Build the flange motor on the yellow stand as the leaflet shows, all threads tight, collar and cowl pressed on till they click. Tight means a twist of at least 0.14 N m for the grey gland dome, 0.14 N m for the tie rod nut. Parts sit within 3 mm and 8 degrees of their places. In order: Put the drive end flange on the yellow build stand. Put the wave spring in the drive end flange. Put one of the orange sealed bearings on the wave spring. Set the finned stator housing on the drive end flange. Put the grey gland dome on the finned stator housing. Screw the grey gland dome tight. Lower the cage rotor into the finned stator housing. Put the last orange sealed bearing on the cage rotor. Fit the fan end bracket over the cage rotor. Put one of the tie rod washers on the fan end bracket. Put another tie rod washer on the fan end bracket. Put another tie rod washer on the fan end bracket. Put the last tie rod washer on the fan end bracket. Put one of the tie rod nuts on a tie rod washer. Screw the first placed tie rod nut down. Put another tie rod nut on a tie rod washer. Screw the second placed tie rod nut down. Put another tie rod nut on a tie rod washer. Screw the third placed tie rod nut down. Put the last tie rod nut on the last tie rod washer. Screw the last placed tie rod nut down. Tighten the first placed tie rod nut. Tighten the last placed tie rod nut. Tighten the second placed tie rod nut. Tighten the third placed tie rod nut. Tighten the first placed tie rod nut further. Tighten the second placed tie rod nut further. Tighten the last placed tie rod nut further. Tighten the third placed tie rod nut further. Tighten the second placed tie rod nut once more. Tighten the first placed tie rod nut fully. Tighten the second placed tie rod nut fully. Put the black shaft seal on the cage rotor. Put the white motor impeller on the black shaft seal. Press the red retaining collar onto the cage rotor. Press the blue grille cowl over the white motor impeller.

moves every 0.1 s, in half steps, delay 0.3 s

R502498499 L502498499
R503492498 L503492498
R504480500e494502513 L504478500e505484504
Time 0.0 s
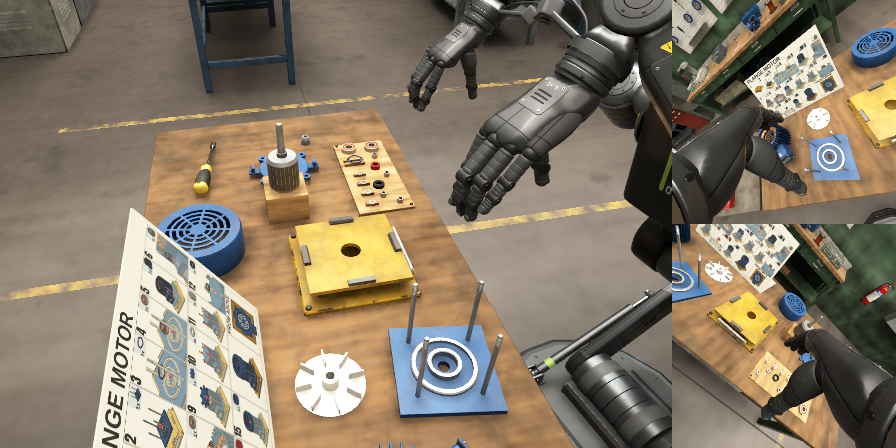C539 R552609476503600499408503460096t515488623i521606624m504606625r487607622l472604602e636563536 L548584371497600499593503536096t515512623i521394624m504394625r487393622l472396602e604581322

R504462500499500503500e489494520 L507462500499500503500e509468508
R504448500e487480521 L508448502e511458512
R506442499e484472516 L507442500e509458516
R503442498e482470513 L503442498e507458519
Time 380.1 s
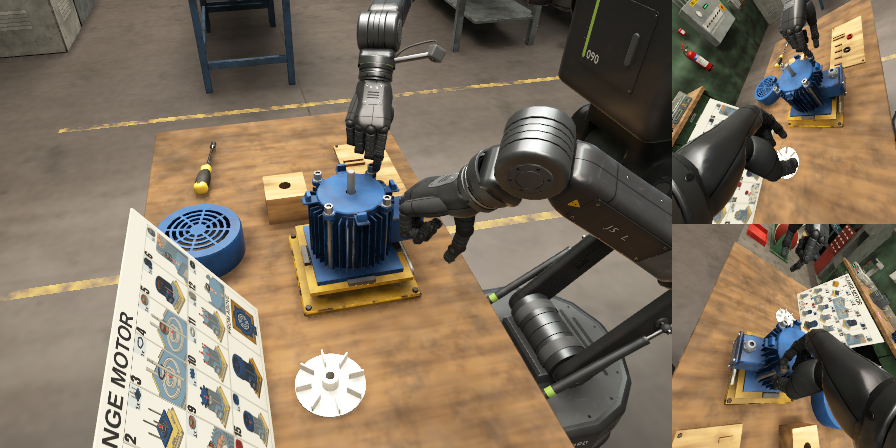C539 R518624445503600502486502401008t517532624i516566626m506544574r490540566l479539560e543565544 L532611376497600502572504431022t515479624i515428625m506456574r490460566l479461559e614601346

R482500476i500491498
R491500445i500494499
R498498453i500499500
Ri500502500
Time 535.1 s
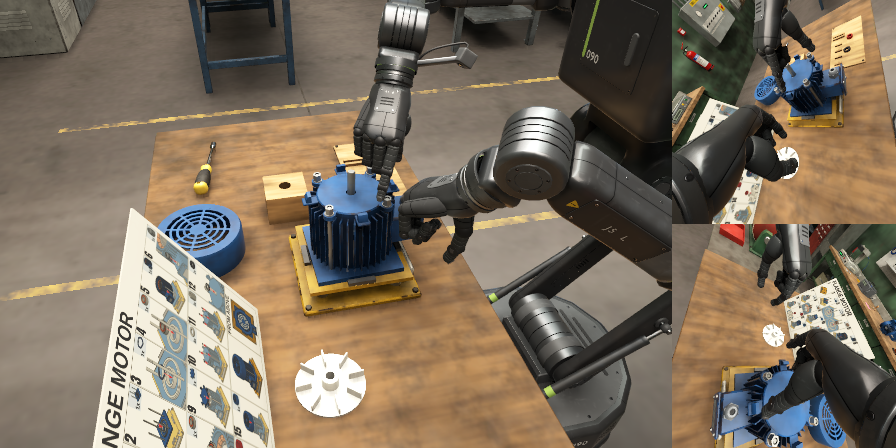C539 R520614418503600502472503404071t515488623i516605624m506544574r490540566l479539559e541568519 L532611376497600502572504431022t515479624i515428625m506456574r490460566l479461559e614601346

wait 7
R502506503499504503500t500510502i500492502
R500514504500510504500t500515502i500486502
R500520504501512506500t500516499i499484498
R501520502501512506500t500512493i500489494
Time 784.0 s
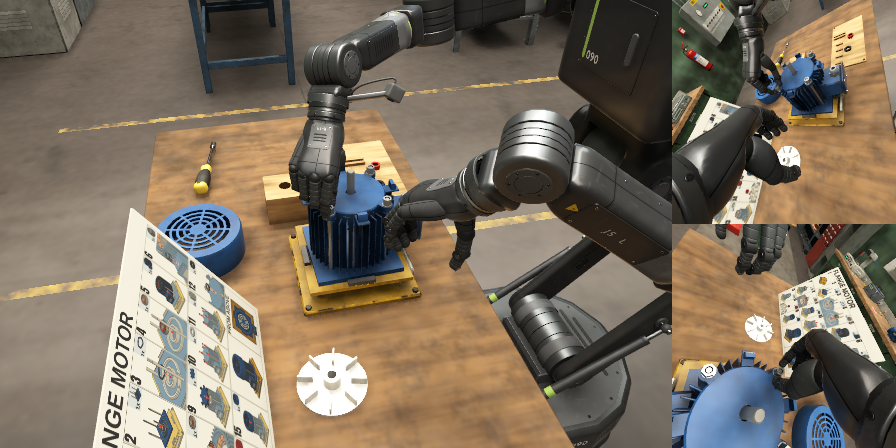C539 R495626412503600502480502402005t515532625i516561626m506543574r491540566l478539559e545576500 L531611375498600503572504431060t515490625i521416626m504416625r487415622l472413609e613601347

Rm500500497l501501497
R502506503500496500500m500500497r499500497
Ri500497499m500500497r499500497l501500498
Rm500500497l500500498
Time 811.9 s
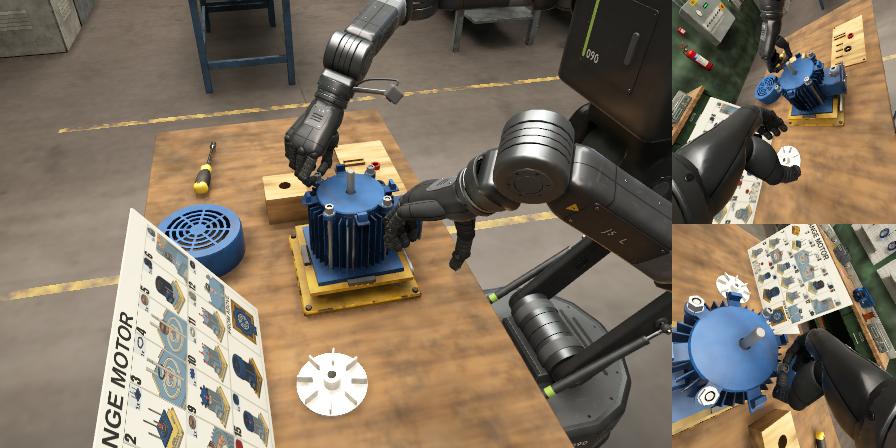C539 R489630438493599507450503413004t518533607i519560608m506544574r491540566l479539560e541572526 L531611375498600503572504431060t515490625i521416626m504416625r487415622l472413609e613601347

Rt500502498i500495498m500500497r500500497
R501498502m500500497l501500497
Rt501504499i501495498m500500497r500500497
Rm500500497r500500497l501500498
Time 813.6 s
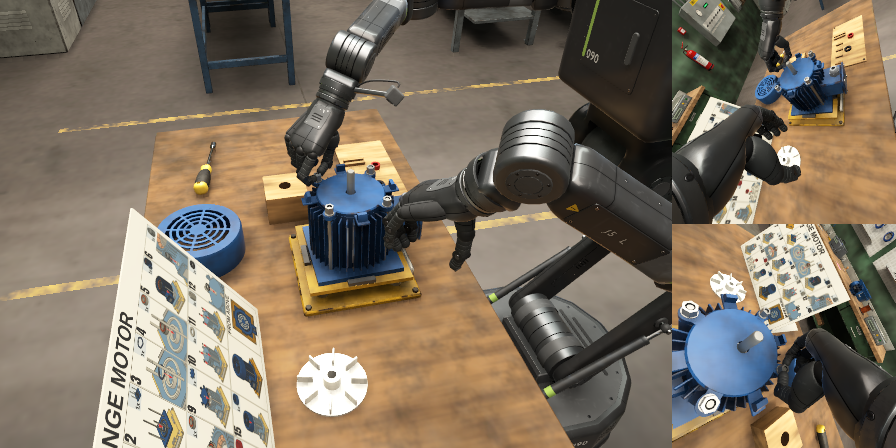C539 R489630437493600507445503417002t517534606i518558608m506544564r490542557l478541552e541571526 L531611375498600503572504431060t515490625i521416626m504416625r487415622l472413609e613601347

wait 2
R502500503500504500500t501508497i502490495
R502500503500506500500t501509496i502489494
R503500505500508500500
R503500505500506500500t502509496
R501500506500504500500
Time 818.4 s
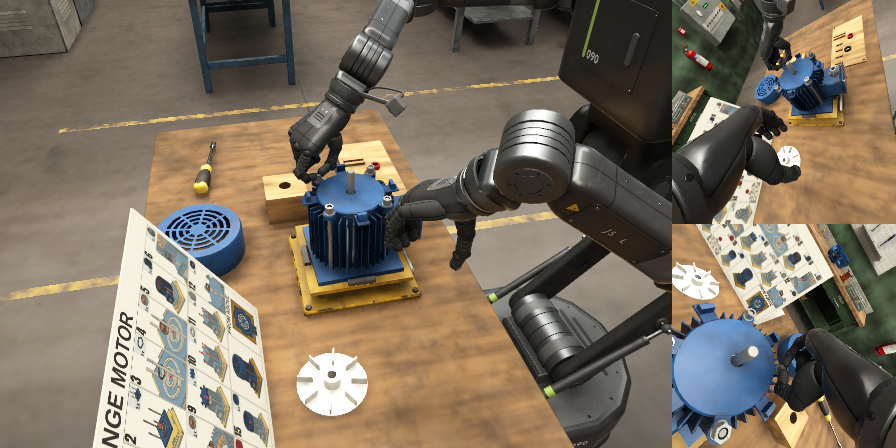C539 R489629438495599509424502435000t518537604i519556607m506545562r490543556l478542551e541568523 L531611375497600503572504431060t515490625i521416626m504416625r487415622l472413609e613601347

R503510505502506499500
R507508508501508497500t501506498i503487492
Rt501506498
R507508508500504500500i503487493
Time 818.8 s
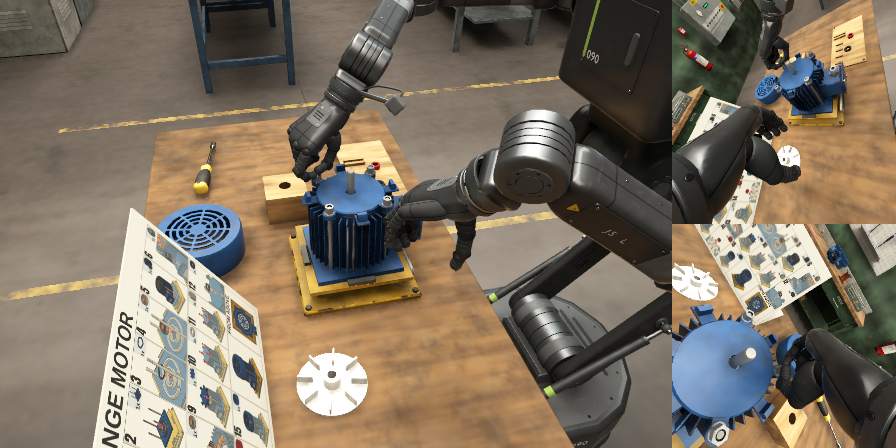C539 R488629438495599509423502436000t519545600i519553606m506545562r490543556l478542551e541568522 L531611375498600503572504431060t515490625i521416626m504416625r487415622l472413609e613601347

Rt501507497i503486492
hold
hold
hold
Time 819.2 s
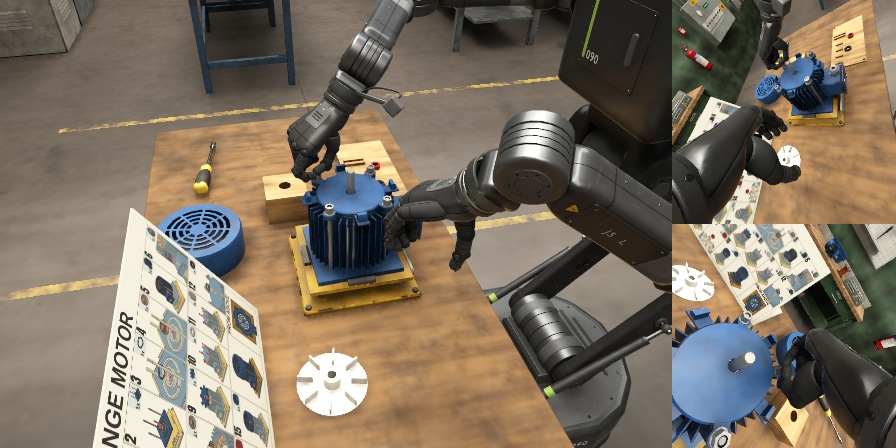C539 R488629438496600509421502439000t518545601i519553607m506545562r490543556l478542551e541568522 L531611375497600503572504431060t515490625i521416626m504416625r487415622l472413609e613601347

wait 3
R504506507
R503500505t502505498i503489494m500499502r500500501l500500501
R502496503t501495503i501499498m500498506r500497503l501498503
R505492504t500488503i499509500m500499506r500497507l501497505
R505490504t500487503i498512500m500499509r500498506l500499504
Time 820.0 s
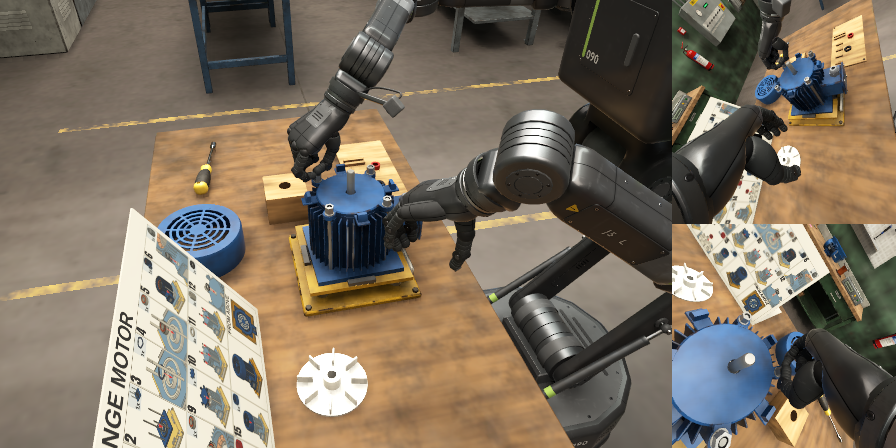C539 R488628437496599509421503439000t517544603i519553607m506545563r490543556l478542551e541568521 L531611375498600503572504431060t515490625i521416626m504416625r487415622l472413609e613601347

R502490503t500486503i498511501l500500503
Rt500493502i499505501m500500505r500500502l500500502
Rt500497501r500500502
Rr500500502l500500502
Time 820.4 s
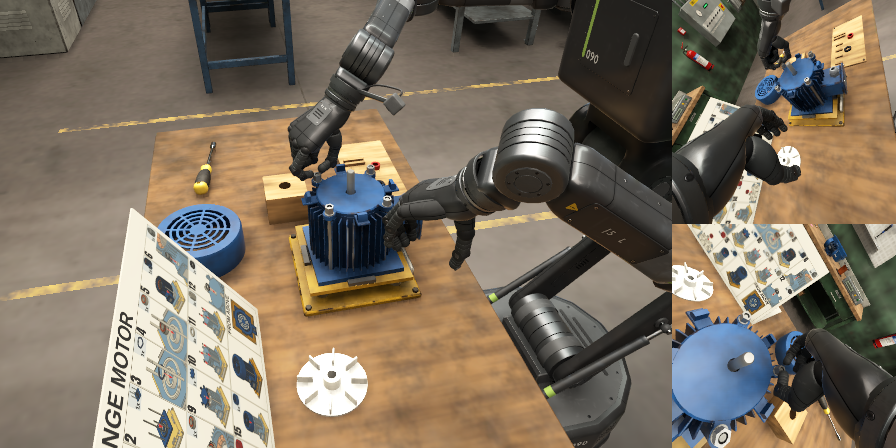C539 R489627438496599510421503439007t517531606i518564607m506543572r490540563l478540556e541568522 L531611375497600503572504431060t515490625i521416626m504416625r487415622l472413609e613601347

Rt500501500r500500502
Rr500500502l501500502
hold
hold
R501498502500492500500
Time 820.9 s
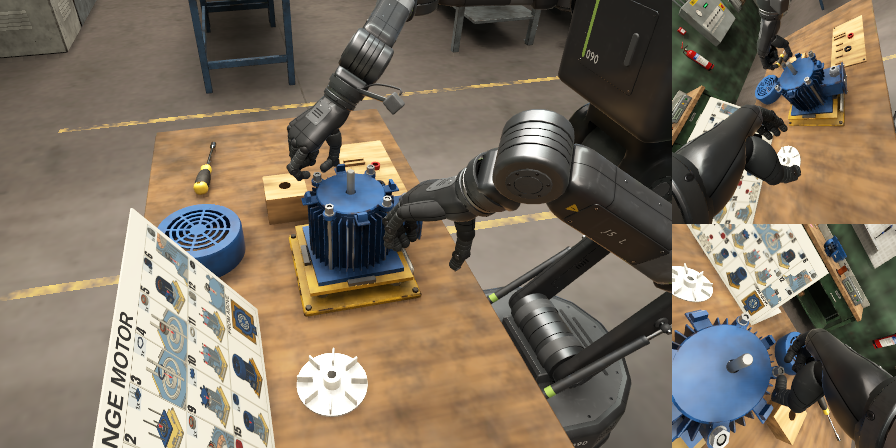C539 R488627438496599510421503439011t517529607i517566608m506543574r490540565l478539559e541567521 L531611375498600503572504431060t515490625i521416626m504416625r487415622l472413609e613601347

R502498503500486500500
R503498505500480500500
R504500507500480500500
R503500505500480500500
R505500504499482498500
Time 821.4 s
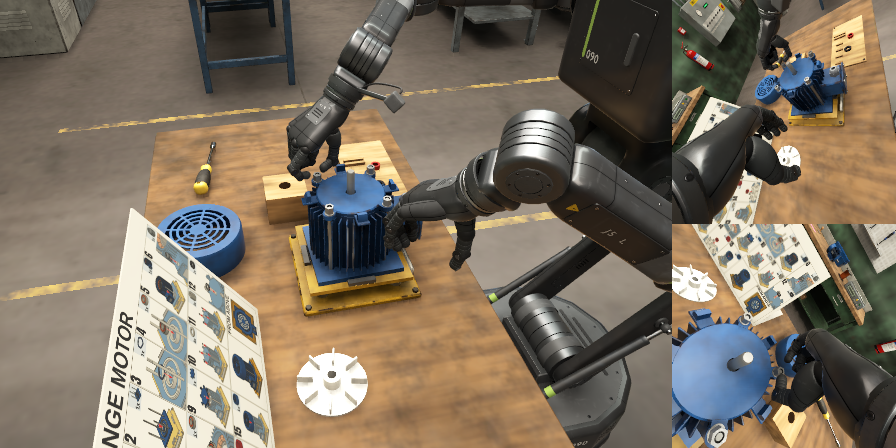C539 R488627438496599509424503435011t518529607i517566608m506543574r490540566l479539560e541568522 L531611375498600503572504431060t515490625i521416626m504416625r487415622l472413609e613601347

hold
hold
R501498502
hold
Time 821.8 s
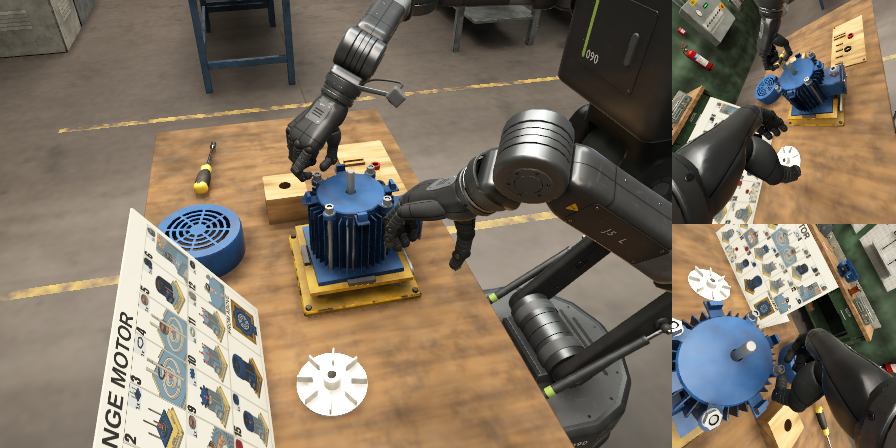C539 R489627438495599509434503425011t518529607i517566608m506543574r490540566l479539560e541569525 L531611375497600503572504431060t515490625i521416626m504416625r487415622l472413609e613601347

hold
R503506501
R503512501500504500500
R502510503500508500500
R502502503500508500500e500494496
hold
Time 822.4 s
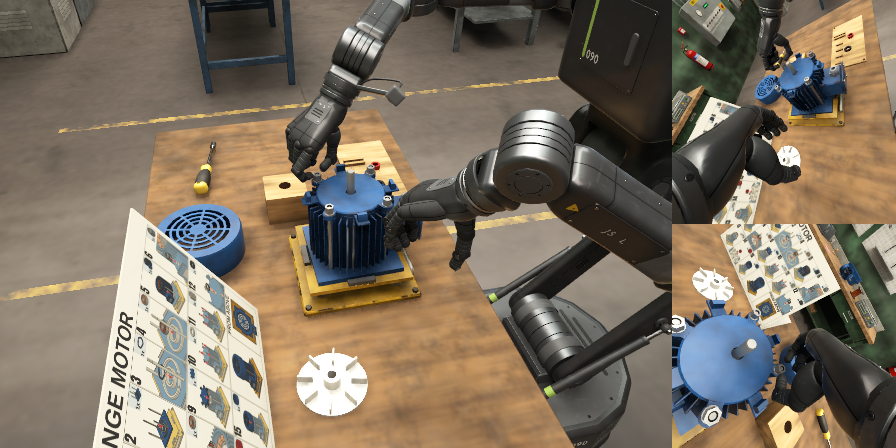C539 R489628438495600509434503425011t518529607i517566608m506543574r490540566l479539560e541569525 L531611375497600503572504431060t515490625i521416626m504416625r487415622l472413609e613601347

hold
hold
hold
hold
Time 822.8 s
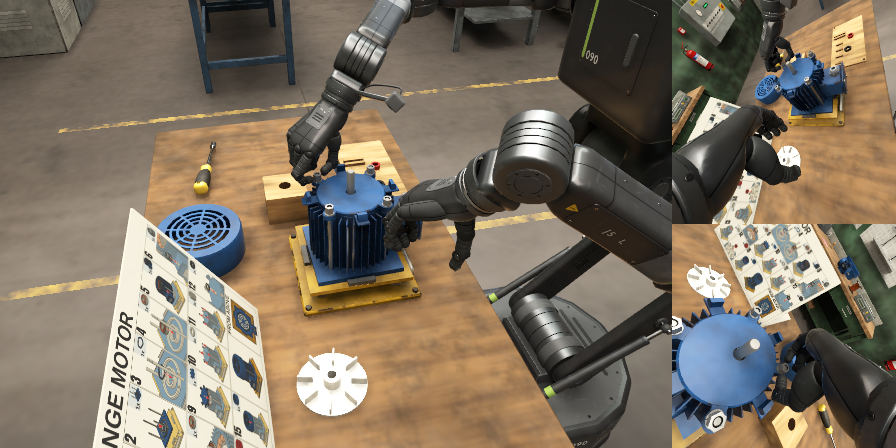C539 R489630438496600509431503428011t518529607i517566608m506543574r490540566l479539560e541569524 L531611375498600503572504431060t515490625i521416626m504416625r487415622l472413609e613602347

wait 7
R501496502
hold
hold
hold
hold
hold
hold
R501498502
R501500502
hold
hold
hold
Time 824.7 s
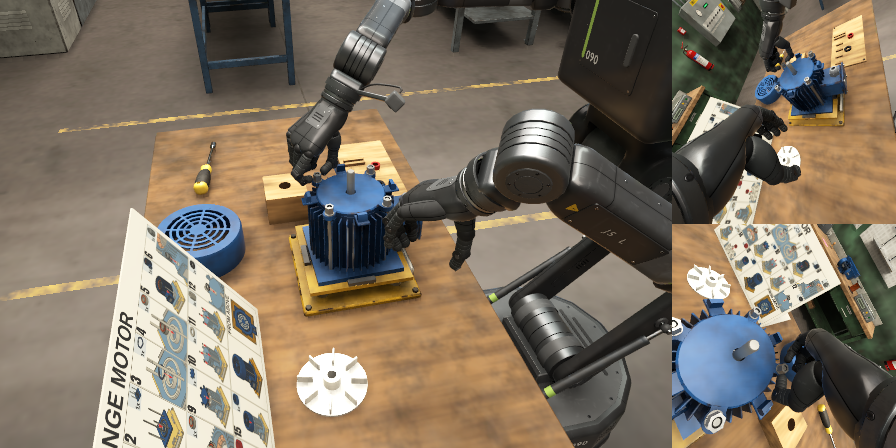C539 R489630438496600509431504428011t518529607i517566608m506543574r490540566l479539560e541569524 L531611375497600503572504431060t515490625i521416626m504416625r487415622l472413609e613602347

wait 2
R501496502498502501500t500504500i501495500
hold
R501496502500502500500t500504500i501495500
hold
R501498502500502500500
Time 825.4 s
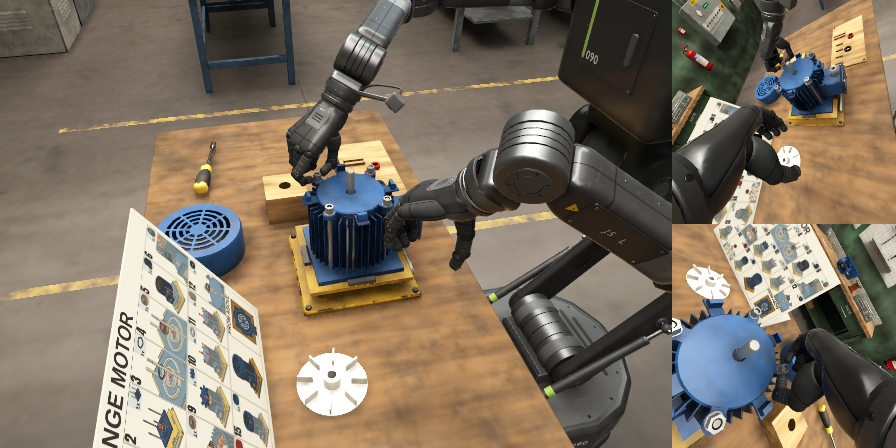C539 R489630438495600508431503428006t518532607i518562608m506543574r490540566l479539560e541569524 L531611375497600503572504431060t515490625i521416626m504416625r487415622l472413609e613602347

Rt500498499i500499499
Rt500501498i500496498m500500498r500500498l500500498
Rt500503498i500495498m500500497r500500497l500500497
Rm500500497
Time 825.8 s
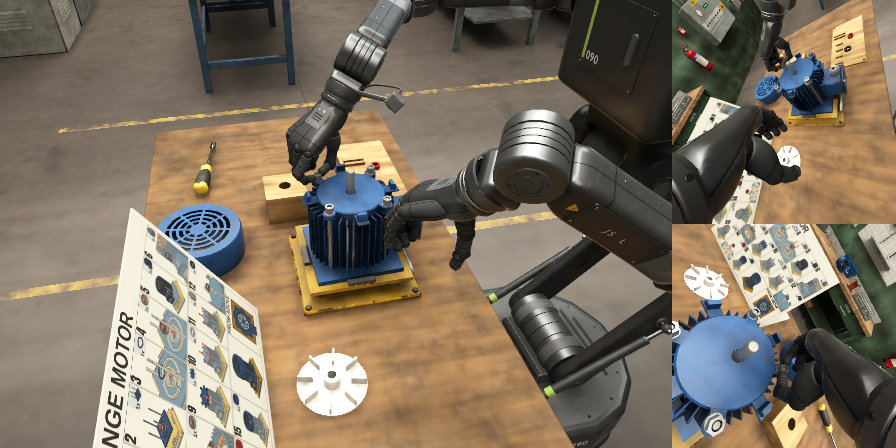C539 R489630438496600509430503429004t517532606i519560607m506543574r490540566l479539560e541569524 L531611375498600503572504431060t515490625i521416626m504416625r487415622l472413609e613602347

Rt501504499i501496499m500500497r500500497l501500497
Rm500500497r500500497
Rt501503499m500500497l500500498
R501498502t500502499i500497499m500500497r500500497l500500498
Rt500501499i500498499r500501498l500501499
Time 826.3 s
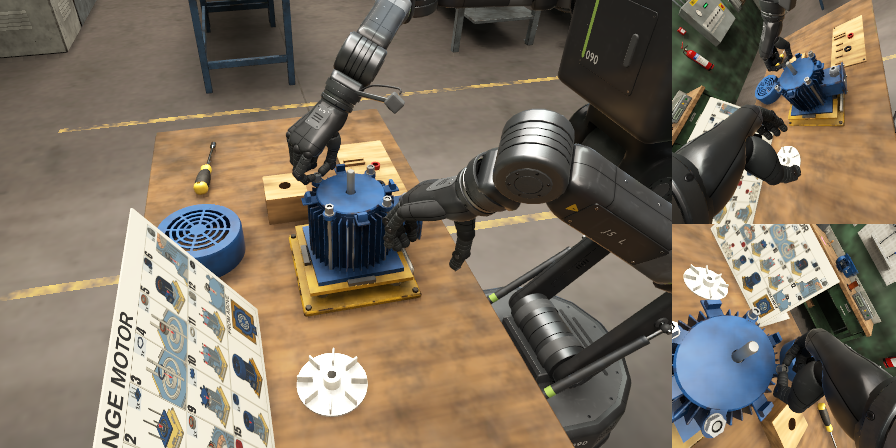C539 R489630438496600509430503429002t518533606i519558607m507544570r490540562l479539556e541569524 L531611375497600503572504431060t515490625i521416626m504416625r487415622l472413609e613602347

hold
R501498502500502500500t500503499i501496499m500500501r499501501l500501501
R501498502500504500500t500505497i501494497m500501500r499501500l500501500
R501498502501506502500t500506497i501493497m500501498r500501498l500501498
R501498502501508502500t500507497i501493497
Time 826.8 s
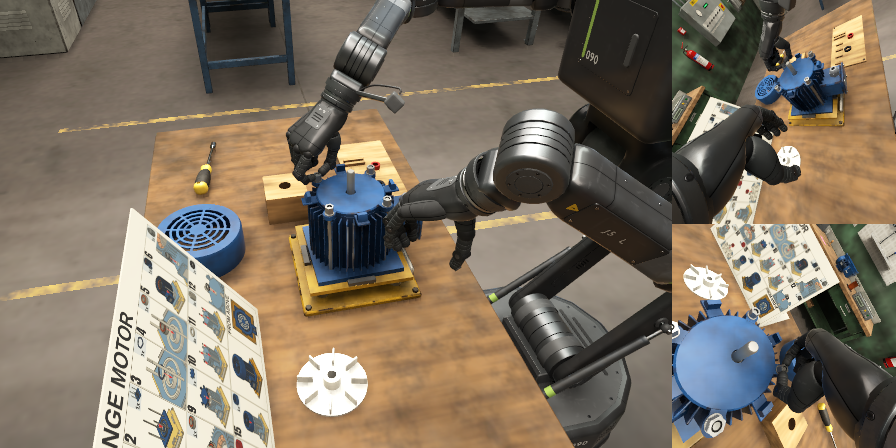C539 R489629438496600509430503429002t518534606i519558608m507544567r490541559l479540554e541569523 L531611375497600503572504431060t515490625i521416626m504416625r487415622l472413609e613602347

R502498503500506500500m500500497r500501497
Rm500500498l500501498
Ri501492496
hold
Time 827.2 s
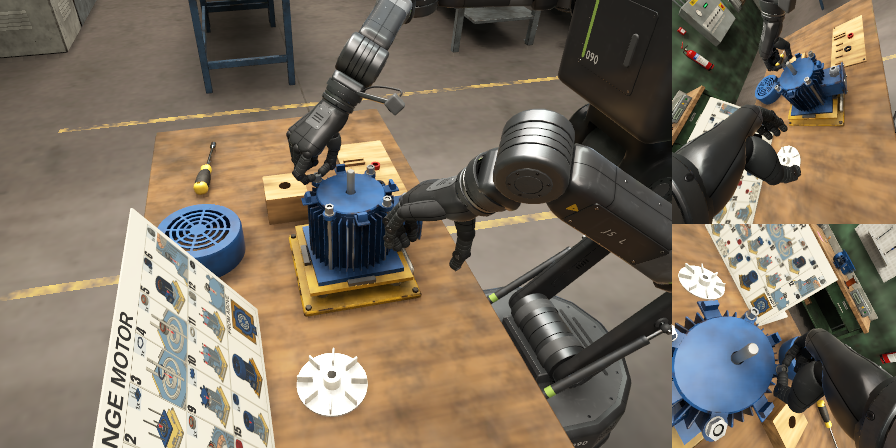C539 R489629438495599509427503432002t517534606i518557608m507545565r490542558l479541552e541569523 L531611375497600503572504431060t515490625i521416626m504416625r487415622l472413609e613602347

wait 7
R502500503500504500500t502510495i502490494m500501499r500501499
R502500503500506500500
R502500503500508500500
R502500503500508500500
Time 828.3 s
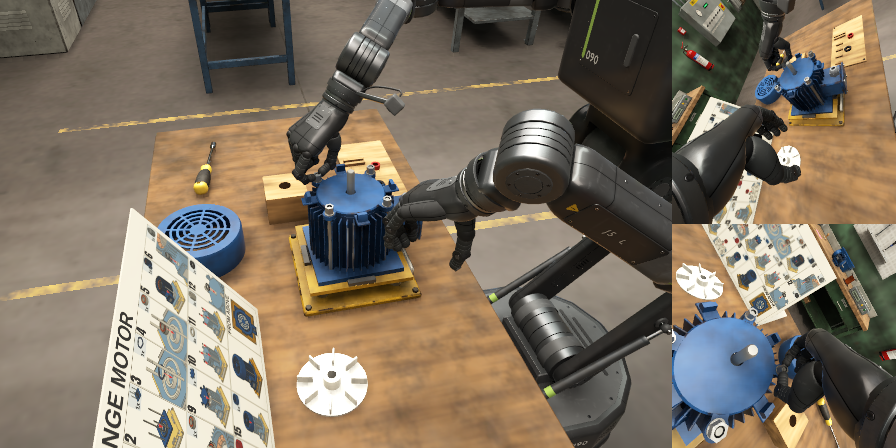C539 R489629438496599509426503433002t517534606i518557608m507545563r490542556l478542551e541569523 L531611375497600503572504431060t515490625i521416626m504416625r487415622l472413609e613602347

hold
hold
hold
hold
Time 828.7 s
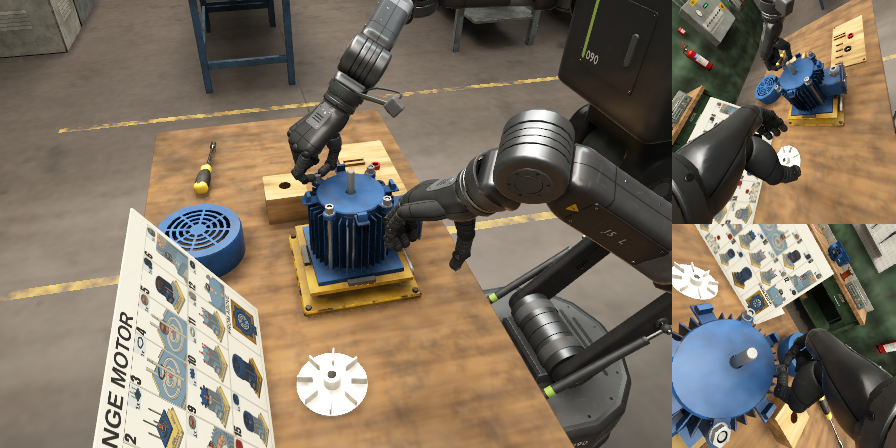C539 R489630438496599509423503437003t517534606i518557608m507545563r490543556l478542551e541569522 L531611375497600503572504431060t515490625i521416626m504416625r487415622l472413609e613602347

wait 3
R502500503500504500500t502512494i503488493
R502500503500506500500t502513494i503487493
R502502503500506500500t502513493i503487492
R502502503500506500500t502513493i503488493
R505502504500506500500t502513493i502489494
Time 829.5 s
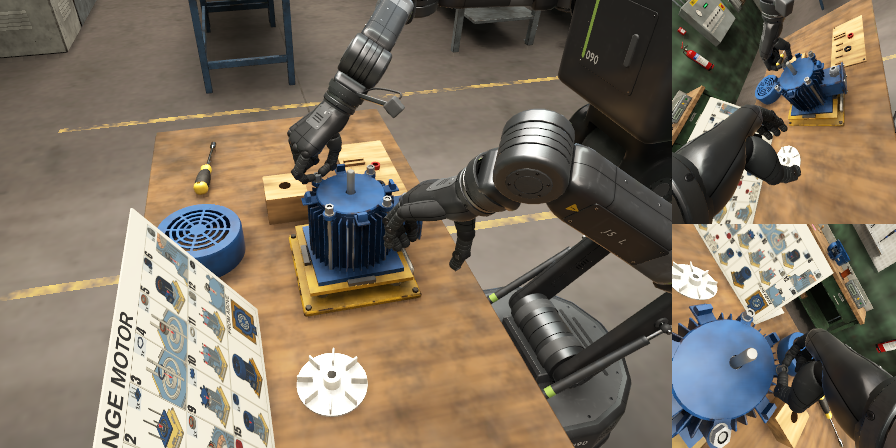C539 R489630438496600509422503438003t517534606i518557608m507545563r490543556l478542551e541569522 L531611375497600503572504431060t515490625i521416626m504416625r487415622l472413609e613602347

hold
hold
Rt501500501i499500500m499498512r500497510l501497509
Rt501504499i499495497m500498510r500497509l501497507
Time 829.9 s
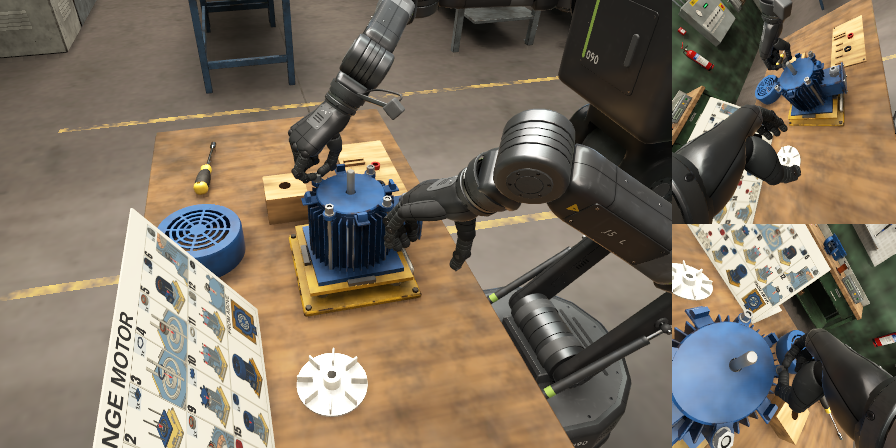C539 R489629438496599510419503441000t516536605i519555607m507546563r490543556l478542551e541568521 L531611375497600503572504431060t515490625i521416626m504416625r487415622l472413609e613602347

Rt502509496i500490494m500499505r500499504l501499504
Rt503513494i502487493m500500497r500500497l501501498
Rm500500497r500500497
Rm500500497r500500497l500500498
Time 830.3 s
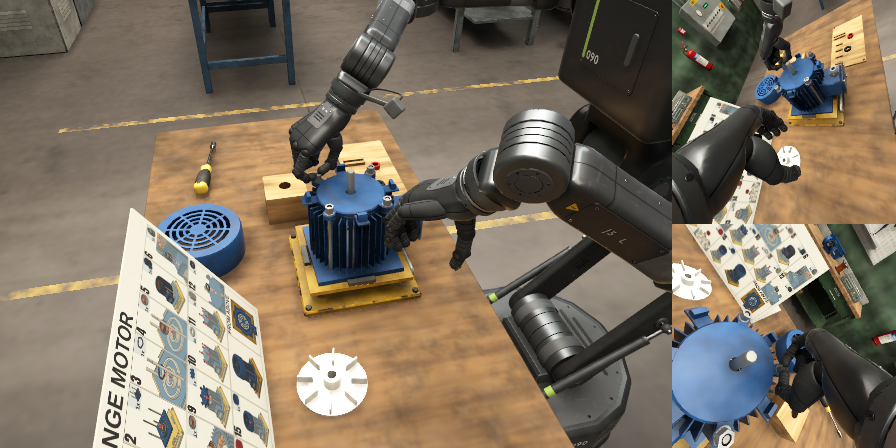C539 R489629438496599509419503441000t517536605i519556607m506543571r490540563l478539557e541569521 L531611375497600503572504431060t515490625i521416626m504416625r487415622l472413609e613602347

R501502506t501508496i501494496m500500499r500501500l501500500
R499498505t500501500i500500499m500500502r500500502l500500502
R499494505t500498501i500502500
R499492505t499496501i499504500r500500502
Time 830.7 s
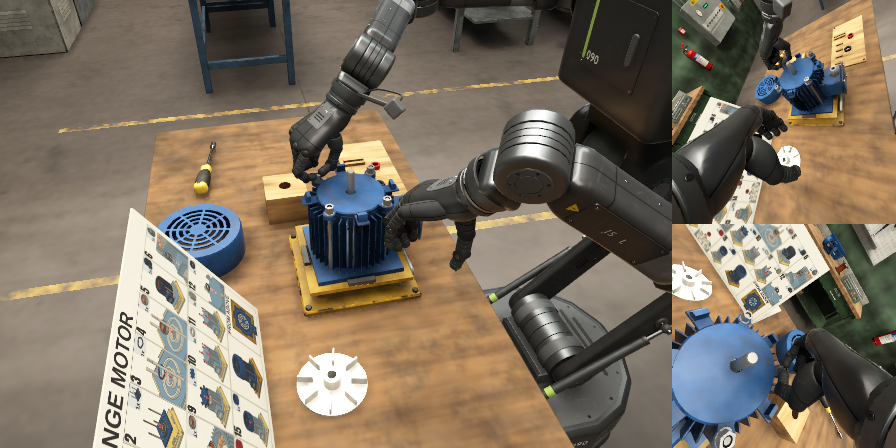C539 R489629438496600509419502441000t518536605i519555608m507544569r491540560l479540555e541568521 L532611375497600503572504431060t515490625i521416626m504416625r487415622l472413609e613602347

R500488504500500500500t499495502i499505500
R501484506t499495500i499506500
Rt500495501i499506501m500500502r500500502l500499501
Rt500497499m499500502
